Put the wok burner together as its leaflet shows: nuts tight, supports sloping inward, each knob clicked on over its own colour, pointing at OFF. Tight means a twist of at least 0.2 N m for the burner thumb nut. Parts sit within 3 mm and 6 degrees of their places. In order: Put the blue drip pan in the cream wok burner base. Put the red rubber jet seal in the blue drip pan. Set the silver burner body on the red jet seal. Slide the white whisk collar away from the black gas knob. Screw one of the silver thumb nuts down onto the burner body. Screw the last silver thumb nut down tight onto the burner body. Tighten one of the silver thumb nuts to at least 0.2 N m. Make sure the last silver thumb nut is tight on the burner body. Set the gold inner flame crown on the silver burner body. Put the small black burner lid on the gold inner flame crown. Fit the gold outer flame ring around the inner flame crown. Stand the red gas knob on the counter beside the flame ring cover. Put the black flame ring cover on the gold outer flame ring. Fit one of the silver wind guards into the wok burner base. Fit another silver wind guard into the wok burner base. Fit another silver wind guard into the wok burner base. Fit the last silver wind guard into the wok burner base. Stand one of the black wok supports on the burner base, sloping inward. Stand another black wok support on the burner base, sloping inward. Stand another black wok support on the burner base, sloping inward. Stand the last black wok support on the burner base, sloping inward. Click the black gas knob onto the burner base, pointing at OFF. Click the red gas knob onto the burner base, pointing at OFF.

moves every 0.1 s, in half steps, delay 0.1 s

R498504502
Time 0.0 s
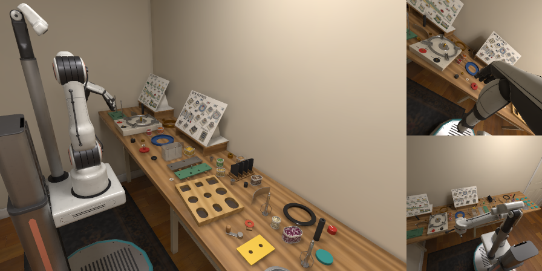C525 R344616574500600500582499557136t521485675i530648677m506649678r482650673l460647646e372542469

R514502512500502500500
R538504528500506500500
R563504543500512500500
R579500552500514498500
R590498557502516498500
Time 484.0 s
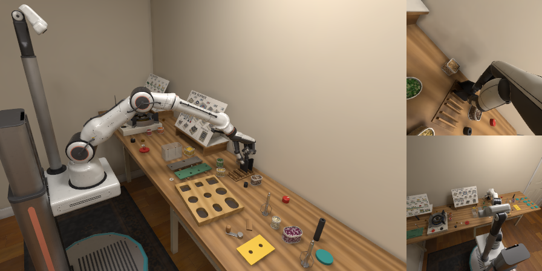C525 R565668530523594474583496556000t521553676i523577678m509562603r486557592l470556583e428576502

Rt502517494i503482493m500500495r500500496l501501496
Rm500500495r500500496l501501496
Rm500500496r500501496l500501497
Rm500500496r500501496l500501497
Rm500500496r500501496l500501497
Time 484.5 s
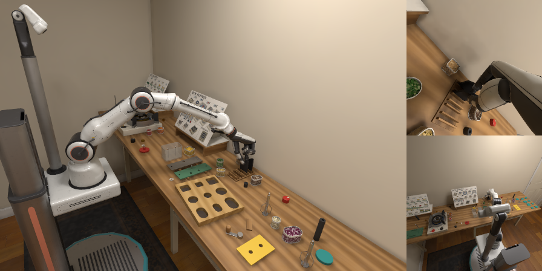C525 R565669530523594474583496556000t522554676i523577678m509562595r486557585l470557577e428576502

R494486501m500500496r500501496l500501497
R494466501
R496440503i503483494m500501497r499502498l500501498
R494420503
R494410503m500502498r499502499
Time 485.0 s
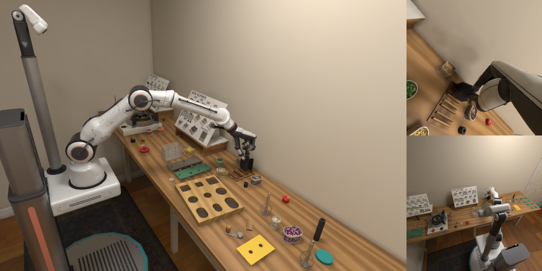C525 R566660530523594474583495556000t522554676i524577678m509562590r486559580l469559573e427574501

R494404503
R493406503
R493406505498500500500
R486410511498496500500
R473412517500490500500
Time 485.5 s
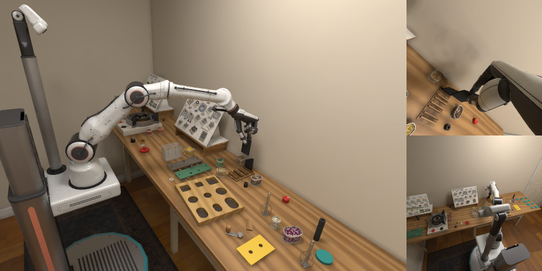C525 R565634531523594473583496556000t522554676i524577679m509564589r486560580l469559572e423570501

R453420531500482500500
R432440549500474502500
R420464562500470502500
R417482566500466502500
R415496569500464502500
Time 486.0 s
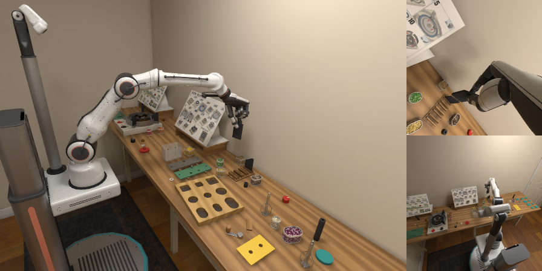C525 R550618543529593479568495573000t522554676i524577679m509564589r486560580l469559572e413561500

R415502571500464502500
R413504569500464502500
R413502567501462504500
R412502565501462504500
R411502567503464504500
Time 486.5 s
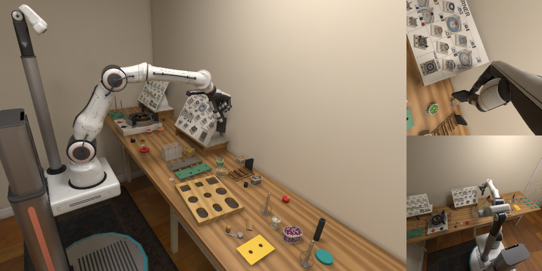C525 R528617562535593490538496592000t522554676i524577679m509564589r486560580l469559572e400553500

R411502567503464504500
R411504567501464504500
R413506569501464504500
R414502571501464504500
R414500571501462504500
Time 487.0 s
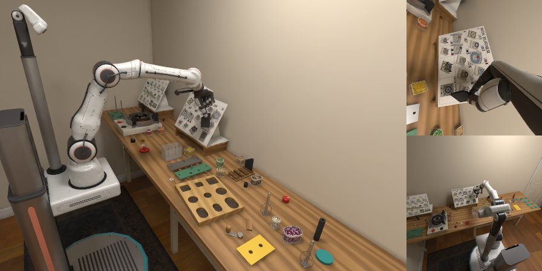C525 R505617580536593502505496600000t522554676i524577679m509564589r486560580l469559572e392549500

R413502569501462504500
R417504568501464504500
R417506570500464502500
R416506573500462502500t503516494r500501499
R416506573501462504500
